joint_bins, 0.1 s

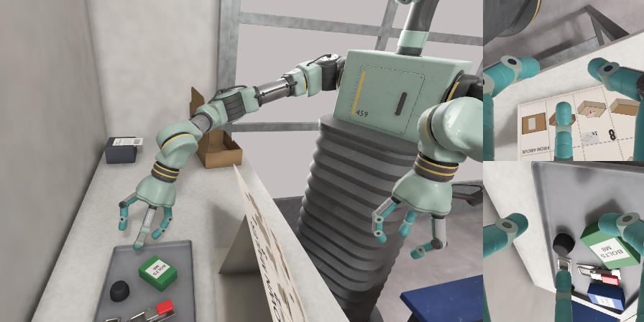R joints 70 25 -73 60 -147 76 74, 726 -218 92, 46 1 -89, -47 85 -23, 74, tips 0 -45 147, 39 22 147, -39 23 146. L joints 81 51 -78 133 -132 120 111, 367 212 201, 0 -1 -100, 35 94 -1, 52, tips 0 34 147, 30 -17 147, -30 -17 147. Torso joints 464. Base. Camera 895 287 549, -62 -65 -44, -75 66 8

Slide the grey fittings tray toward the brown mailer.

128 128 128 128 128 127 128 134 128 128 128 128 128 128 128 128 128 128 128 128 128 128 128 128 95 128 128 128 128 128 128 128 128 128 128 128 128 128
